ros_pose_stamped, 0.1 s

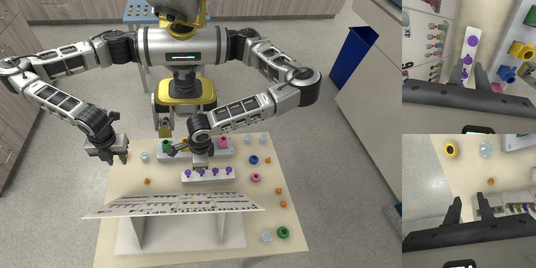R 378 -232 978, 0 1 -100, -2 100 1, 34. L 396 37 955, -1 0 -100, -100 -2 1, 24. Base. Camera 747 8 1614, -59 6 -81, 7 100 2
right_pose: {position: {x: 0.3780, y: -0.2324, z: 0.9777}, orientation: {x: -0.010, y: 1.000, z: 0.004, w: 0.000}}
right_gripper: {position: 0.0336}
left_pose: {position: {x: 0.3959, y: 0.0373, z: 0.9552}, orientation: {x: 0.716, y: -0.699, z: -0.004, w: 0.001}}
left_gripper: {position: 0.0241}
base: {forward: 0.0000, left: 0.0000, turn_left: 0.000}

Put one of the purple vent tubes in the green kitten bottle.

right_pose: {position: {x: 0.3931, y: -0.2724, z: 0.9837}, orientation: {x: -0.010, y: 1.000, z: 0.000, w: 0.001}}
left_pose: {position: {x: 0.3967, y: 0.0130, z: 0.9471}, orientation: {x: 0.715, y: -0.699, z: 0.000, w: -0.001}}
